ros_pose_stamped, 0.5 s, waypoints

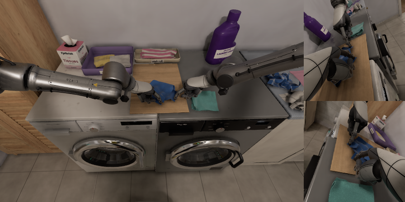R 605 -182 16, 1 1 -100, 37 93 1, 0, tips 27 85 102, 31 118 131, 6 43 71, -11 41 63. L 576 26 16, 0 -1 -100, -41 91 -1, 0, tips 27 -85 102, 30 -119 131, 6 -44 70, -11 -40 63. Base. Head 0 49. Camera 134 0 551, 66 0 -75, 0 -100 0
right_pose: {position: {x: 0.6054, y: -0.1823, z: 0.0165}, orientation: {x: 0.187, y: 0.982, z: 0.004, w: 0.003}}
right_gripper: {position: 0.0000}
right_thumb: {thumb_x: 0.0273, thumb_y: 0.0855, thumb_z: 0.1017}
right_index: {index_x: 0.0306, index_y: 0.1178, index_z: 0.1312}
right_middle: {middle_x: 0.0058, middle_y: 0.0426, middle_z: 0.0713}
right_ring: {ring_x: -0.0106, ring_y: 0.0405, ring_z: 0.0632}
left_pose: {position: {x: 0.5761, y: 0.0265, z: 0.0159}, orientation: {x: -0.212, y: 0.977, z: -0.005, w: 0.001}}
left_gripper: {position: 0.0000}
left_thumb: {thumb_x: 0.0272, thumb_y: -0.0853, thumb_z: 0.1020}
left_index: {index_x: 0.0304, index_y: -0.1189, index_z: 0.1311}
left_middle: {middle_x: 0.0056, middle_y: -0.0437, middle_z: 0.0705}
left_ring: {ring_x: -0.0106, ring_y: -0.0405, ring_z: 0.0631}
base: {forward: 0.0000, left: 0.0000, turn_left: 0.000}
head: {pan: 0.000, tilt: 0.851}

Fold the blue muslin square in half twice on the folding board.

right_pose: {position: {x: 0.6029, y: -0.1840, z: 0.0151}, orientation: {x: 0.187, y: 0.982, z: -0.001, w: 0.002}}
right_thumb: {thumb_x: 0.0275, thumb_y: 0.0850, thumb_z: 0.1026}
right_index: {index_x: 0.0311, index_y: 0.1168, index_z: 0.1324}
right_middle: {middle_x: 0.0057, middle_y: 0.0422, middle_z: 0.0704}
left_pose: {position: {x: 0.5724, y: 0.0161, z: 0.0137}, orientation: {x: -0.211, y: 0.977, z: -0.002, w: 0.001}}
left_thumb: {thumb_x: 0.0272, thumb_y: -0.0848, thumb_z: 0.1024}
left_index: {index_x: 0.0307, index_y: -0.1183, index_z: 0.1316}
left_middle: {middle_x: 0.0055, middle_y: -0.0435, middle_z: 0.0694}
left_ring: {ring_x: -0.0106, ring_y: -0.0405, ring_z: 0.0630}
base: {forward: 0.0001, left: 0.0000, turn_left: 0.000}
